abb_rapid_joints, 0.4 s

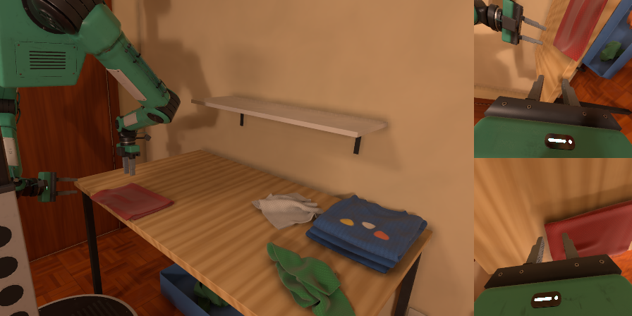R joints 47 -9 -101 65 55 -78 80, 395 155 74, -7 -11 -99, 6 -99 10, 38. L joints -5 36 -96 88 -81 -92 54, 179 207 51, 97 3 -25, -23 -26 -94, 38. Torso joints 878. Base. Camera -230 -1058 584, 70 64 -32, 69 -72 4
T_ROB_R: MoveAbsJ [47.5,-8.9,-100.8,64.7,54.8,-77.9,80.1], vmax, fine, tool0;
T_ROB_R: g_MoveTo 37.9;
T_ROB_L: MoveAbsJ [-5.1,36.5,-96.2,87.5,-81.2,-91.8,54.2], vmax, fine, tool0;
T_ROB_L: g_MoveTo 37.6;
Set_torso [878.5];
Set_base [0.0,0.0,0.0];

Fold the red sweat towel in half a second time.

T_ROB_R: MoveAbsJ [46.8,-10.3,-100.9,61.4,54.4,-77.0,79.2], vmax, fine, tool0;
T_ROB_L: MoveAbsJ [-6.0,21.4,-95.3,67.1,-86.1,-99.2,47.0], vmax, fine, tool0;
Set_base [0.0,0.2,0.0];
